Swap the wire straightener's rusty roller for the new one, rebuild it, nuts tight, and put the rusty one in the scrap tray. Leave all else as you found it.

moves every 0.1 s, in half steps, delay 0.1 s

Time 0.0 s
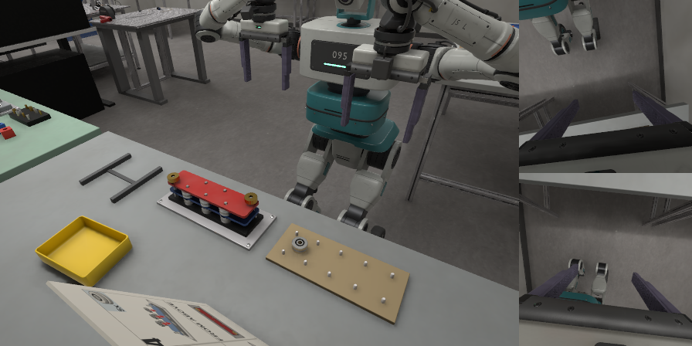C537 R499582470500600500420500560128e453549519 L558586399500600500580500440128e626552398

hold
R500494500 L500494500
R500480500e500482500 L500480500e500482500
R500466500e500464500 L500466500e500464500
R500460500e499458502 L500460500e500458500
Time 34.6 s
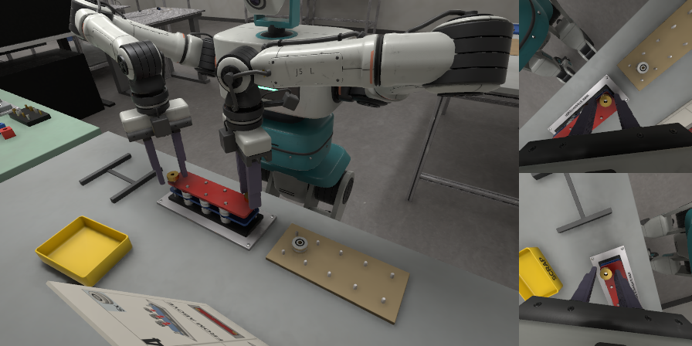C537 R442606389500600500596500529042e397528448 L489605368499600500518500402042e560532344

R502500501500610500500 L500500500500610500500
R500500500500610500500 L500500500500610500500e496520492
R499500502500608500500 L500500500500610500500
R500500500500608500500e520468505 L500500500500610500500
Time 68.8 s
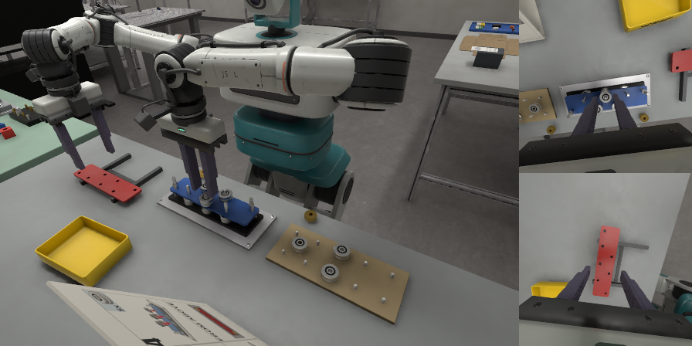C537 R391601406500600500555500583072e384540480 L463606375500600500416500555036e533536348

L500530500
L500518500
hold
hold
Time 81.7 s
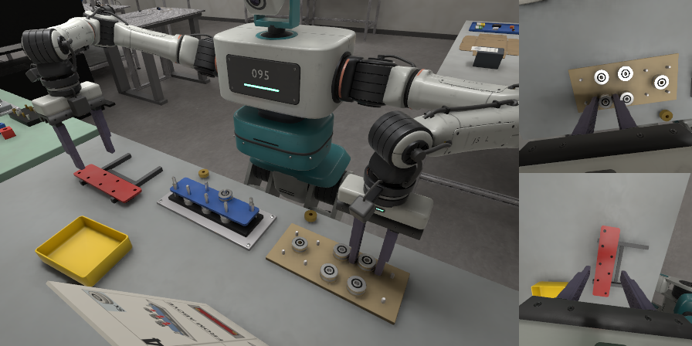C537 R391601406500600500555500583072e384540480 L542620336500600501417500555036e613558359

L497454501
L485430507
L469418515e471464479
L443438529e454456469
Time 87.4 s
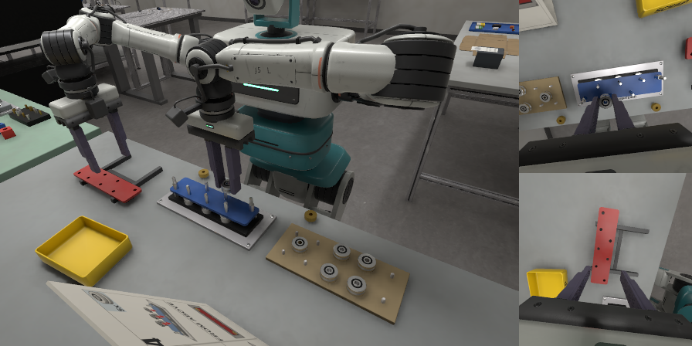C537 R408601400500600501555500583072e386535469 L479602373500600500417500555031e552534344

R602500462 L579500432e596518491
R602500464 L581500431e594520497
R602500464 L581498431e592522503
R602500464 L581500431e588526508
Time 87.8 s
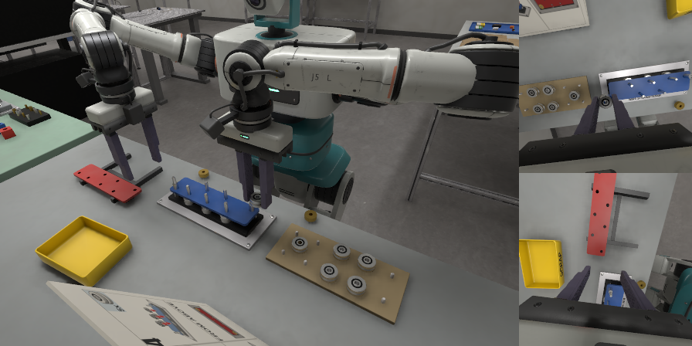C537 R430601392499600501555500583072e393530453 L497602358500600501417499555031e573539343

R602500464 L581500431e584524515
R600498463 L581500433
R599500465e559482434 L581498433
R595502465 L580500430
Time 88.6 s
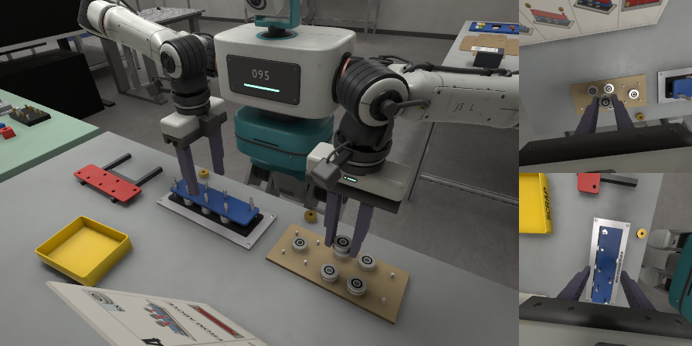C537 R466604379499600500555500583072e412525430 L532602328500600501417499555031e603551352

L560538449
L542564466
L521564482
L506550494
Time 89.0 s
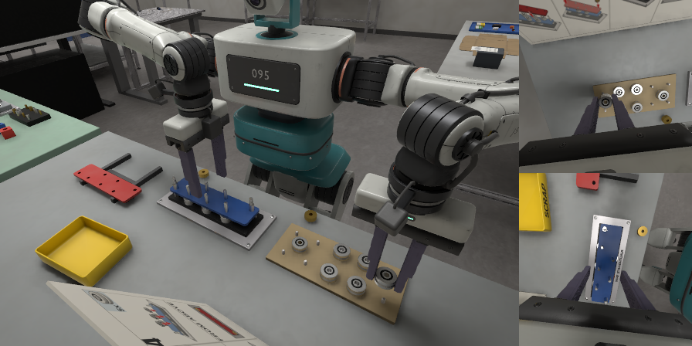C537 R466604379500600500555500583072e412526430 L544611318501600501417500555031e608555355

L498534499
L497524501
L499518502
L502518501
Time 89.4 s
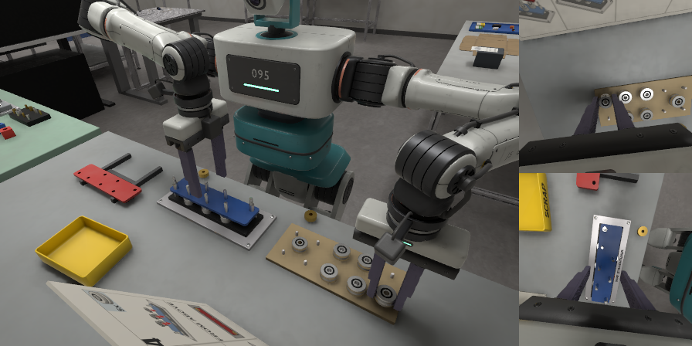C537 R466604379500600500555500583072e412526430 L544618318501600501417500555031e609557355

L500512500
hold
hold
R500514500
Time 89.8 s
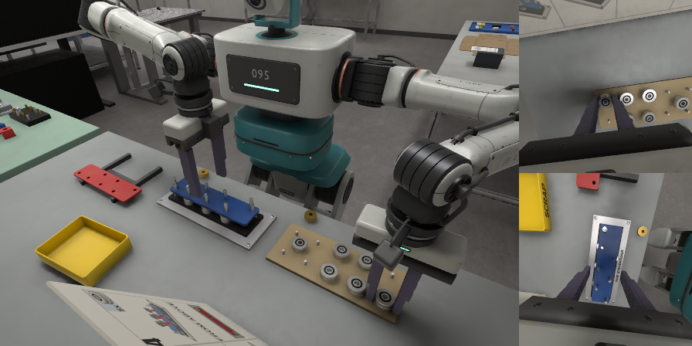C537 R466604379500600500555500583072e412526430 L544620318500600501417500555031e609557356

R500528500
R500540500
R500544500
R500536500 L500500500
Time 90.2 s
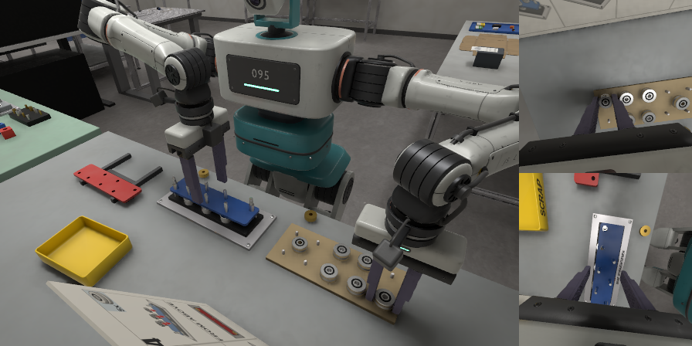C537 R466610379500600500555500583072e411529428 L544620318500600501417500555031e609557355

R500524500
R502512501
R500504500
hold
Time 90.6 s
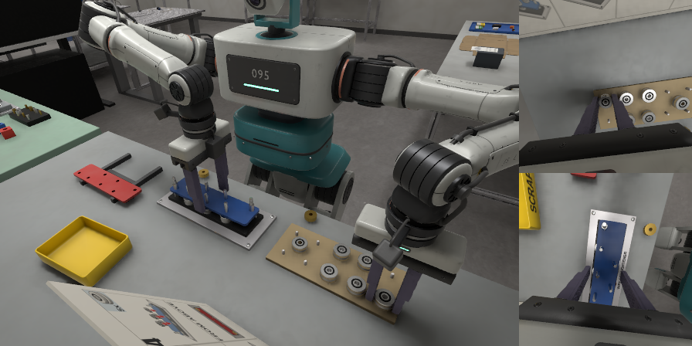C537 R466615379500600500555500583072e411530428 L544620318500600501417500555031e609557355

R500500500500500500460 L500500500500500500514
R500500500500500500460 L500500500500500500505
R500500500500500500460
hold
R500498500500500500460
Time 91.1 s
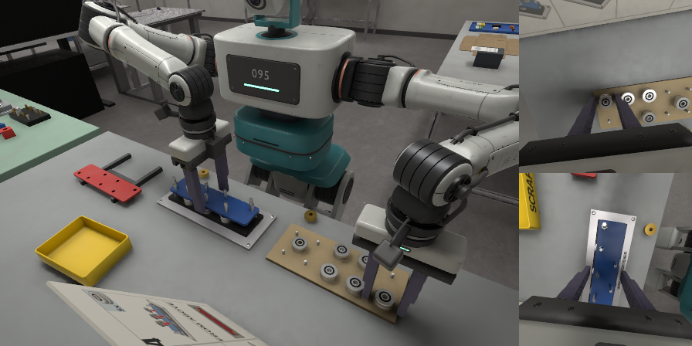C537 R466615379500600500555500583068e411530428 L544620318500600501417500555041e609557355

R500500500500500500490
R500500500500500500490
R500500500500500500490
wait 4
R500482500 L500480500
R500466500 L497460503
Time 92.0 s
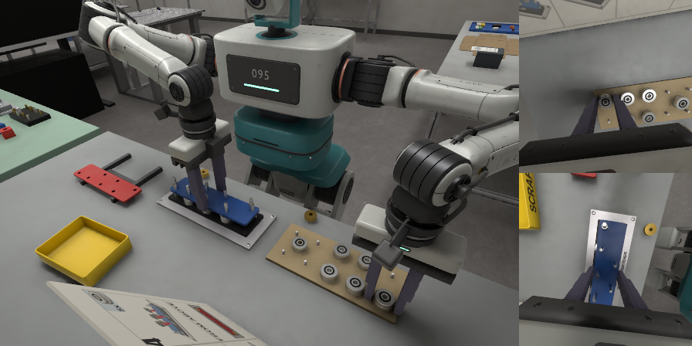C537 R466615379500600500555500583056e411530428 L544620318500600501417500555036e609557355

R500454500 L478450520
R497452503 L458454540
R483454511 L440470557e471478481
R465460526 L430490567e463472479
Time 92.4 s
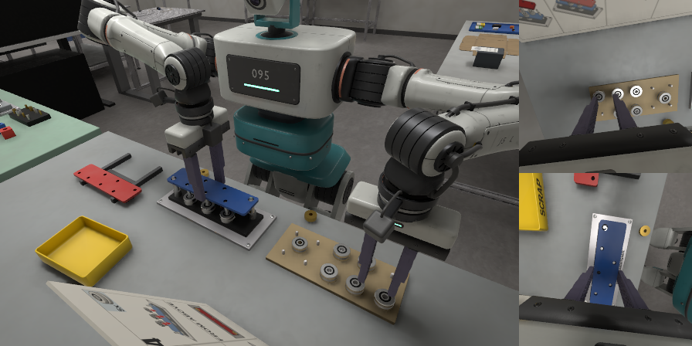C537 R465605379500600500555500583056e410526431 L538610324500600500416500555036e605553353

R441476543e456488559 L424500571
R423492556e444498574 L424500571
R415500561e440510581 L425500569
R415500561e443516584 L431502565
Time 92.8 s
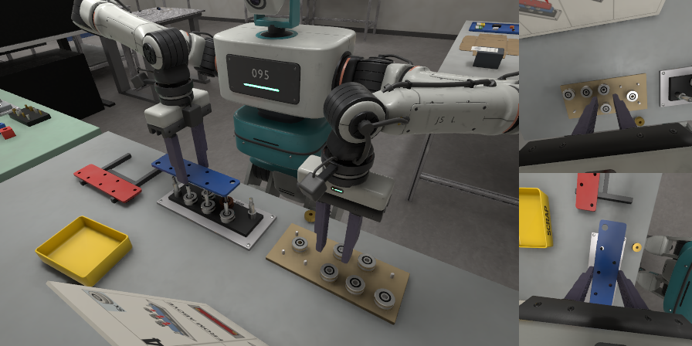C537 R451601389500600499555500583056e399526447 L522610339501600500417501555036e594548347

R415498561e451520587 L452512547
R415498561e457522591 L474520525
R415500561e463526593 L490516509
R415500561
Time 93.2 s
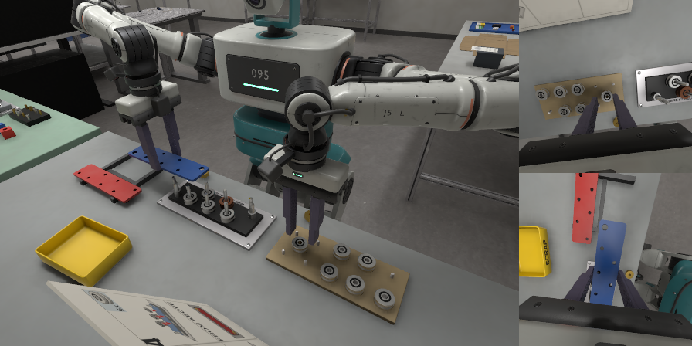C537 R433601403501600499555500583056e389531467 L513613348501600500417501555036e587547345

R415498561
R415498561 L500500500
R415506561
R421520557
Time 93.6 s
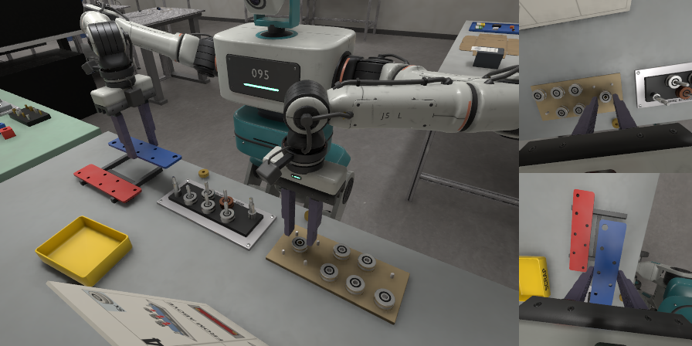C537 R414601416501600499555500583056e384541488 L513613348500600501417500555036e588547345

R441550543e499538557
R464574525
R484568509
R495548502
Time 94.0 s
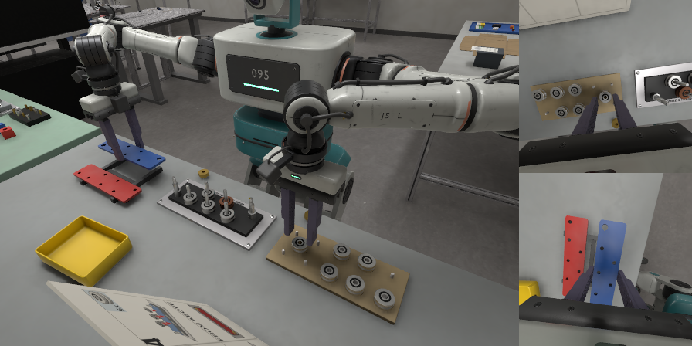C537 R403613424500600500555500583056e384549497 L513613348500600501417500555036e588547345

R500532500
R502522501
R500512500
hold
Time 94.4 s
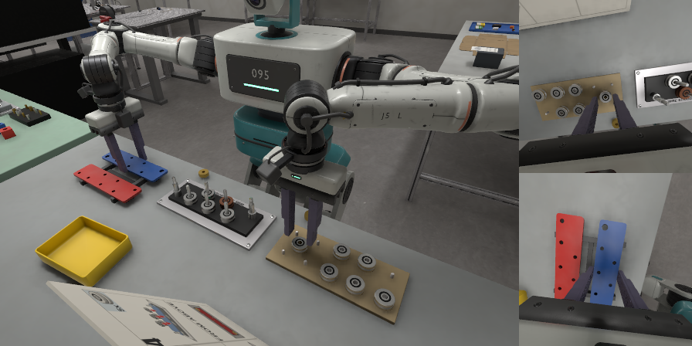C537 R403620424500600500555500583056e383550497 L513613348500600501417500555036e588547345

hold
L500518500
L499534502
L500536500
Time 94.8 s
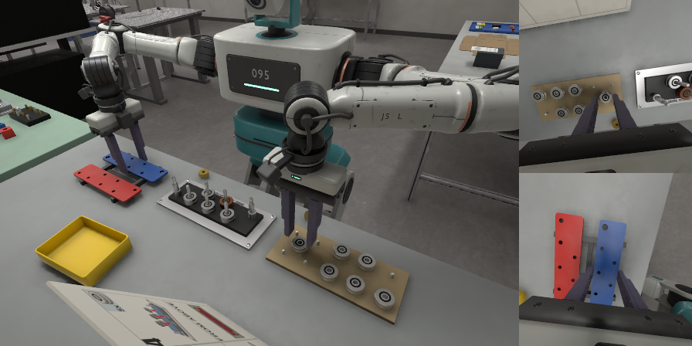C537 R403620424500600500555500583056e383551497 L513615348500600501417500555036e587548344

L500528500
L500516500
hold
hold
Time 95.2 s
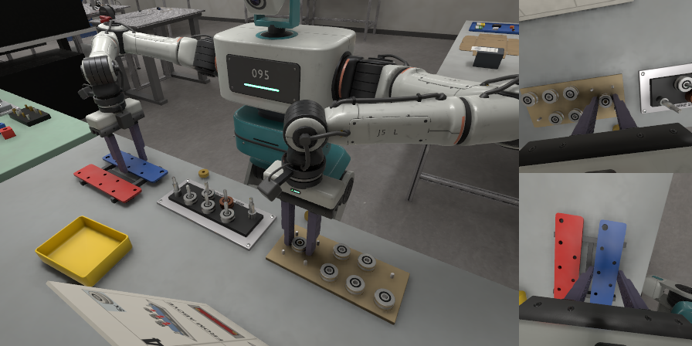C537 R403620424500600500555500583056e383551497 L513620348500600501417500555036e587550344

R500502500500500500516 L500500500500500500464
hold
hold
hold
hold
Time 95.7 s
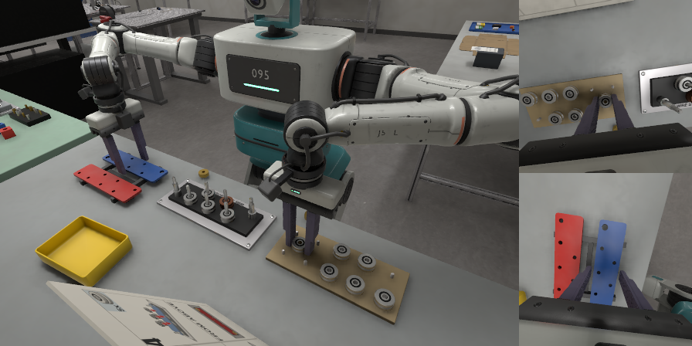C537 R403620424500600500555500583072e383551497 L513620348500600501417500555030e587550344

hold
R500478500 L500484500
R501454498500498500465 L500466500
R509430493500494500500 L503446499
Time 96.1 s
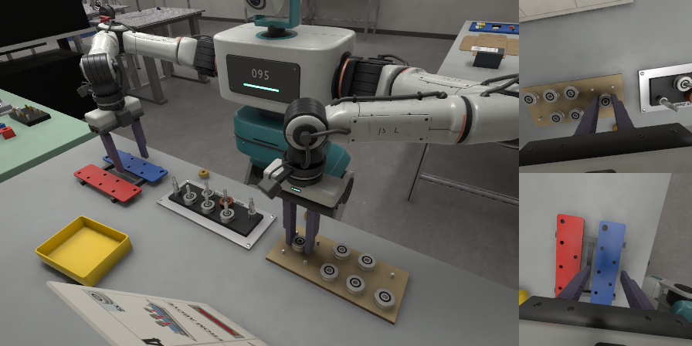C537 R403615424500600500555500584072e384549497 L513617348500600501417500555030e588549344

R522420486500486500500 L506434494
R549436470500470500500e503454455 L523438483
R572462453500456500500e506448430 L537450473
R585484445500448500500e509452414 L536468475
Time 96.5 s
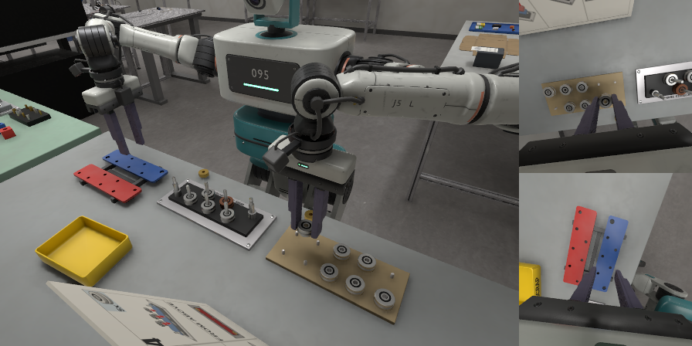C537 R410603419500600500540500591036e384543491 L516605346500600501417500555030e590546346

R588496444500444500500 L526482481
R588502444501444498500 L512492491
R588502442501444498500 L503498497
R588500442499444497500e529478404
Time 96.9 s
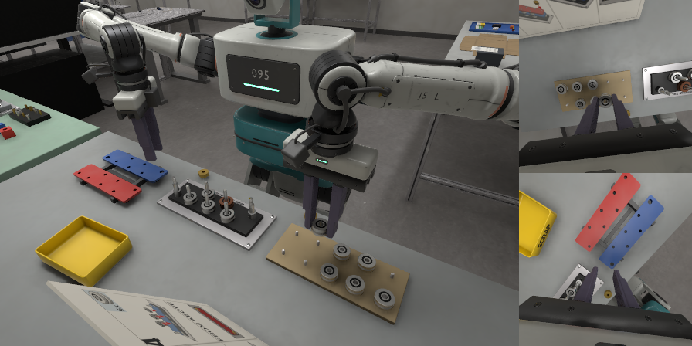C537 R432601406499600501494499600037e388533466 L521602342500600501417500555030e595546348

R588500444499444497500e536480409
R588500444498444499500
R588502442498444499500
R586500441498446499500
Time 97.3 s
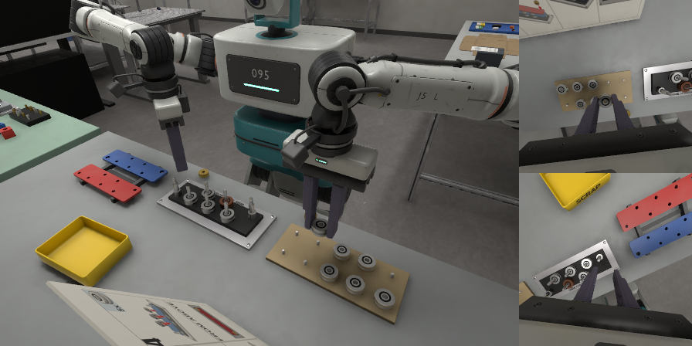C537 R451601393499600500453499588037e397530445 L521602342501600501417500555030e594546348

R586500443499446497500e558500419
R585500445499446497500
R579502449498450499500
R558510463498464499500
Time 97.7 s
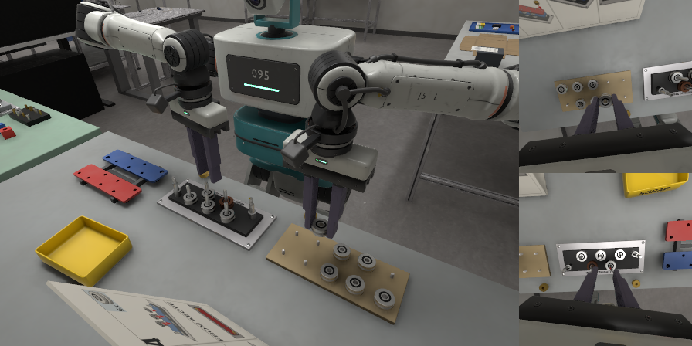C537 R469601381500600500422499563037e411531428 L521602342501600501417500555030e594546348

R533518478498478499500
R512514489
hold
hold
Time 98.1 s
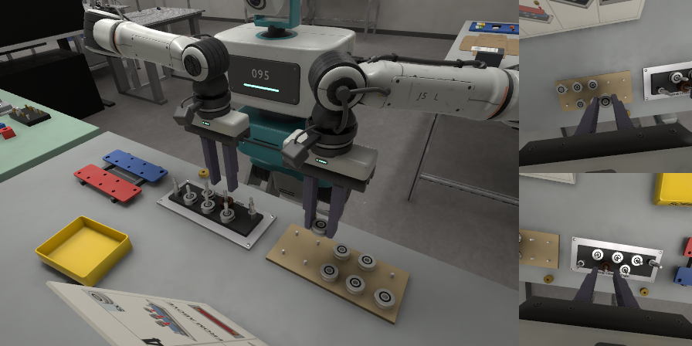C537 R474604378500600500417500555037e414533424 L521602342500600501417500555030e594546348

hold
hold
R500516500
R499536502
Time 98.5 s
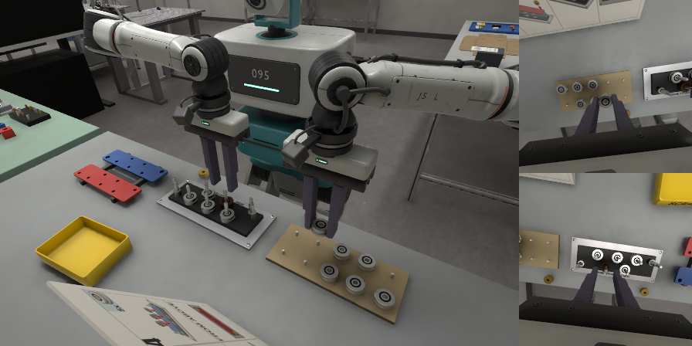C537 R474604378500600499417500555037e414533424 L521602342500600501417500555030e594546348

R499552502
R498556499
R500546500
R500530500e499510496
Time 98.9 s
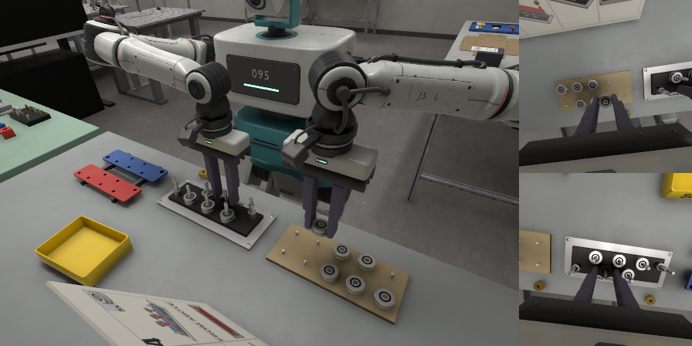C537 R474615378500600500417500555037e413538422 L521602342500600501417500555030e594546348

R500516500e501502498
Re500498500
hold
R500498500500500500463
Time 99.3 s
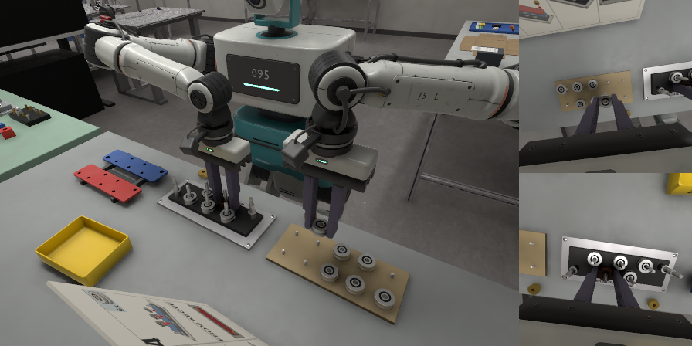C537 R474618378500600500417500555037e413539421 L521602342500600501417500555030e594546348

hold
hold
hold
hold
hold
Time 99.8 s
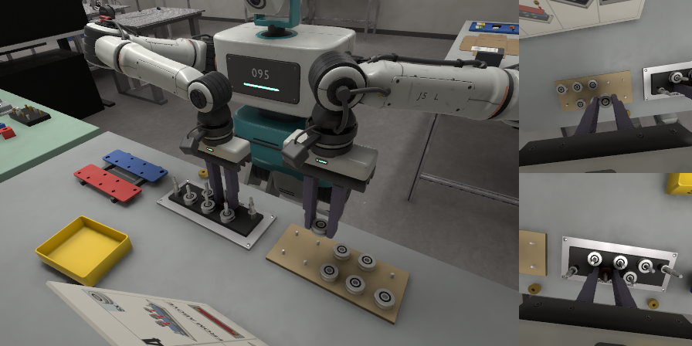C537 R474618378500600500417500555031e413539422 L521602342500600501417500555030e595546348

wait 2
R500480500
R500456500
R497432501
R491424501 L499500502
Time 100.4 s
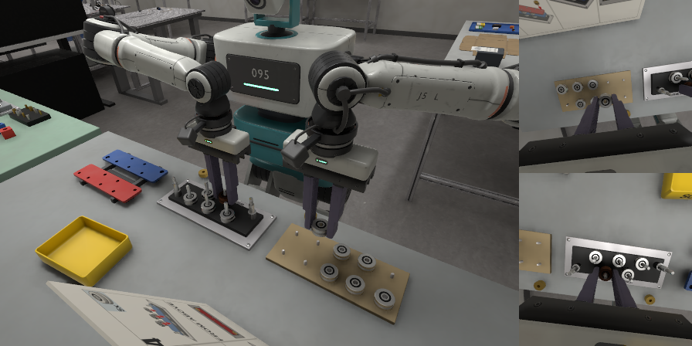C537 R474610378500600499417500555031e413535423 L521602342500600501417500555030e595546348

R459444503 L485500512
R422470504 L468500525
R399490505e446506551 L446498540
R394498505e447510554 L431498552e434472483
